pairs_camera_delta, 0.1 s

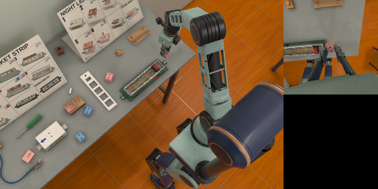R 119 -218 1570, -6 36 93, 60 -73 32, 29. Base. Camera 1467, 6 -36 -93

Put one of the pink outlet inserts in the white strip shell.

position x=-24 y=+28 z=-12 rotation rx=-0.6 ry=+0.6 rz=+2.5 grip=-8 | base forward=+0 left=+0 turn_left=+0.0
